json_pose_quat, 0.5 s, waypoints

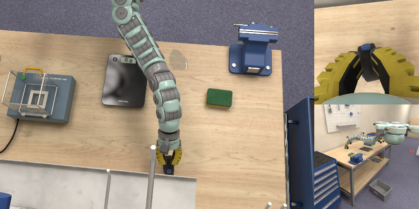R 766 -305 998, 54 -46 -70, -65 -76 0, 13. Camera 846 -388 1994, -25 17 -95, 64 77 -3
{"arm": {"position": [0.766, -0.305, 0.998], "rotation": [0.132, 0.867, -0.317, 0.361], "gripper": 0.013}}

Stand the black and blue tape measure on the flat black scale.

{"arm": {"position": [0.761, -0.306, 0.996], "rotation": [0.132, 0.867, -0.317, 0.360], "gripper": 0.063}}
